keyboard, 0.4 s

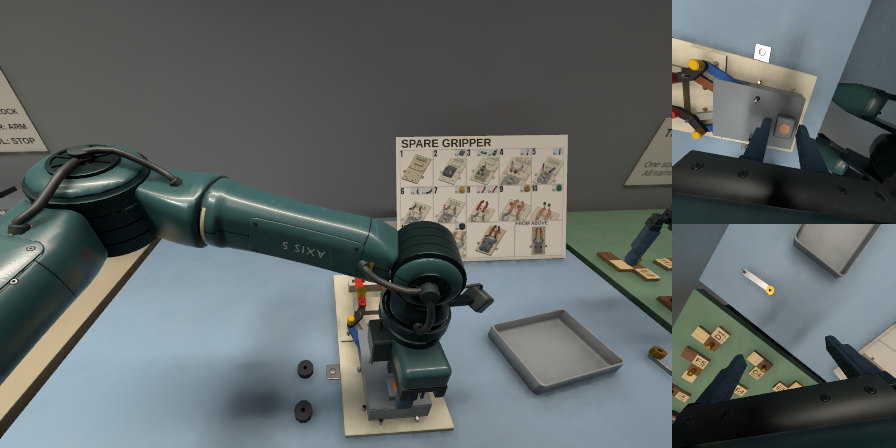R 574 311 339, 0 100 0, -85 0 53, 110. L 85 375 191, 1 100 -1, 7 -1 -100, 35. Base. Camera 443, 0 54 84, 100 0 0

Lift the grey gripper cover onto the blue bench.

L> f6
